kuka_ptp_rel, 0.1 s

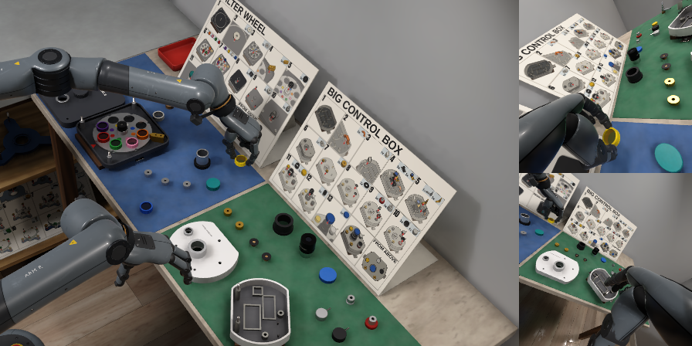R joints 72 121 -59 120 -78 59 -156, 465 -318 1073, 0 0 -100, 100 0 0, 96, tips 17 -13 122, 29 106 123, 6 107 125, -18 107 121. L joints 86 29 -76 44 94 -51 -4, 792 70 927, 0 0 -100, -82 58 0, 14, tips 16 -25 123, 25 -67 125, 6 -45 64, -13 -42 57. Torso joints 580. Base. Camera 291 -1117 2180, 30 64 -71, 93 -35 8

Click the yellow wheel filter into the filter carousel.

L: PTP_REL {A1 0.08, A2 3.94, A3 -0.20, A4 5.71, A5 -0.87, A6 -0.35, A7 2.91}
L: GRIP(0.0)
